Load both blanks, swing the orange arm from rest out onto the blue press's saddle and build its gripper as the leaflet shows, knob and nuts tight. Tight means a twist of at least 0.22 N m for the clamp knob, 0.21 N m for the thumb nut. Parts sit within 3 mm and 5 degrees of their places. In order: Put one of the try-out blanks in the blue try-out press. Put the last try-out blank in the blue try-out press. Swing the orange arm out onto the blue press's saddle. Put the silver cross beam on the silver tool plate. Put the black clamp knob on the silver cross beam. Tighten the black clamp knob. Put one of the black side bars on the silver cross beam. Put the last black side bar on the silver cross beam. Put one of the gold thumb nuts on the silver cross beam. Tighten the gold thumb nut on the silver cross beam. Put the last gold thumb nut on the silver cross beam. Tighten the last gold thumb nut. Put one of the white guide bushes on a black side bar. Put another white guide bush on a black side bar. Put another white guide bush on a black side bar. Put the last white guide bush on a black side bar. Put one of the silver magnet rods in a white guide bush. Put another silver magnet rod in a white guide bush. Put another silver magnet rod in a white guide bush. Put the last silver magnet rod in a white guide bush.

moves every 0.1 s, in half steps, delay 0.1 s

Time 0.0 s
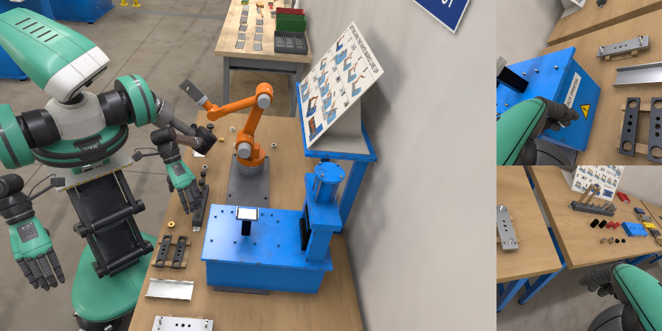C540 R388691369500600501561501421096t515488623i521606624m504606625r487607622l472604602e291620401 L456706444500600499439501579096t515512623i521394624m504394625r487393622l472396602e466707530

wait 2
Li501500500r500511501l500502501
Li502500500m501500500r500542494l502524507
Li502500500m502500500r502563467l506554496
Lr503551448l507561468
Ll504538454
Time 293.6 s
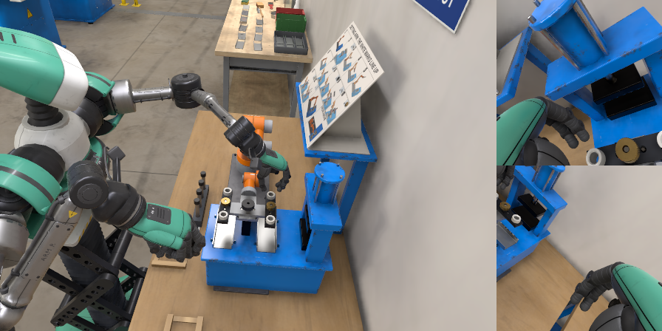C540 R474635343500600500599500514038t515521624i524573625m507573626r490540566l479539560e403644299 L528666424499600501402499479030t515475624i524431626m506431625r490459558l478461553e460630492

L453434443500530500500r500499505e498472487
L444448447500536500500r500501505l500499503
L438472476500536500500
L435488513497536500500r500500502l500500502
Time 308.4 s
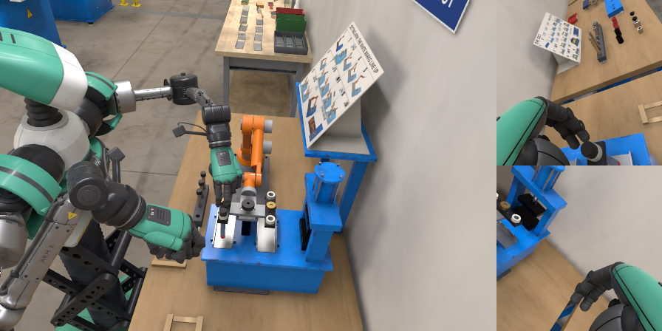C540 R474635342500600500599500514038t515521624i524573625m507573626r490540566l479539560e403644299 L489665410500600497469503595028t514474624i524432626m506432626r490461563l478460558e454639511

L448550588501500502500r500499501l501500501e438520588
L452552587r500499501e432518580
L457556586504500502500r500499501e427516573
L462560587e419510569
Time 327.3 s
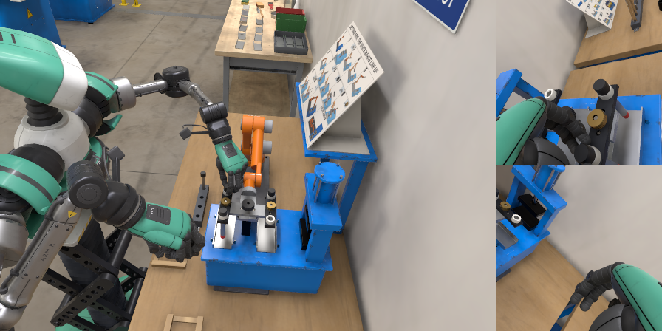C540 R474635343500600500599500514038t515521624i524573625m507573626r490540566l479539560e403644299 L496673428501600497443503582018t513470624i523436626m506438625r489457556l478459551e446640525

L498486501t501504500m500494500r500502504l501502503
L500460500r500501503l501502505
L496440505r500501507
L476452532502504499500t501500500
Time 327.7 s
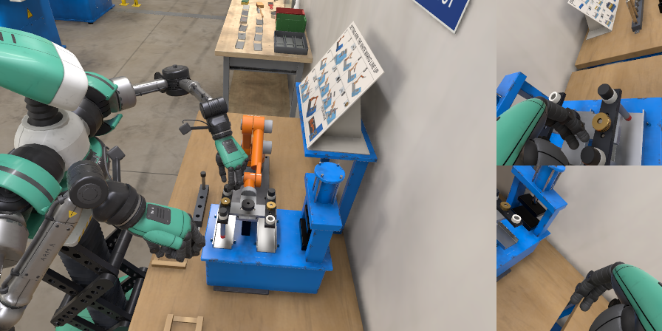C540 R474635343500600500599500514038t515521624i524573625m507573626r490540566l479539560e403644299 L496668428501600497443503582028t514474624i524432626m506432625r490459560l479461555e446638524

L456484565502508499500r500501505l500500502
L446514585500510500500r500500502l500500502
L445536590501512502500r500500502
L452548590501512502500l500500502e413510564
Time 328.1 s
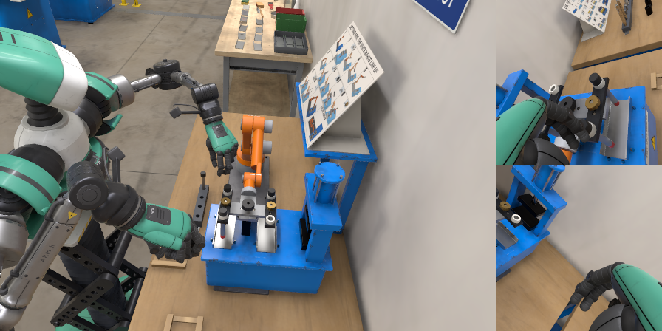C540 R474635343500600500599500514038t515521624i524573625m507573626r490540566l479539560e403644299 L487666442502600498447503585028t515474624i524431626m506432625r490460565l478461558e437638534

L461556588501512502500e407504559
L468560588501512502500
L474564586501510502500l501500501
L478566588501510502500
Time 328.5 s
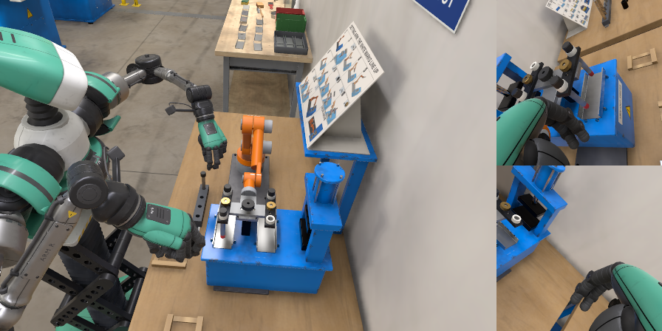C540 R474635343500600500599500514038t515521624i524573625m507573626r490540566l479539560e403644299 L479678461501600499455502589028t515474624i524431626m506432625r490460566l478461559e417639547

L479566590501512502500
L479566590501512502500
L478564588503510500500
L478566585503510500500
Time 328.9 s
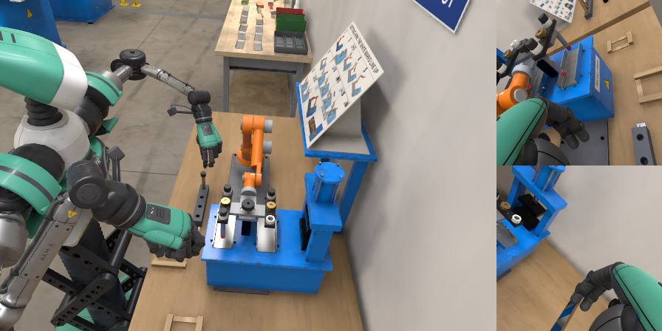C540 R474635343500600500599500514038t515521624i524573625m507573626r490540566l479539560e403644299 L474693480501600499463501593028t515474624i524431626m506432625r490460566l479461560e400638552

L480566581503510500500
L485562558500508500500
L492554533
L497534512
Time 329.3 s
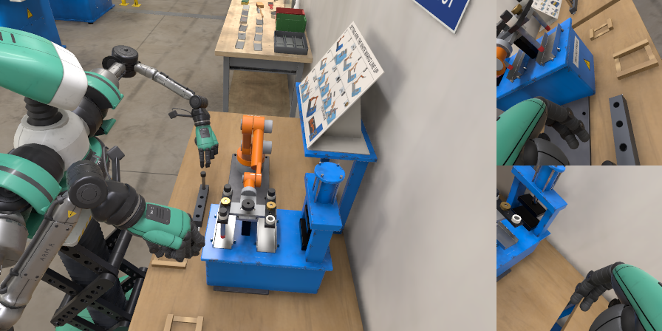C540 R474635343500600500599500514038t515521624i524573625m507573626r490540566l479539560e403644299 L470707495500600499468501595028t515474624i524431626m506432625r490460566l479461560e392636553

hold
hold
hold
hold
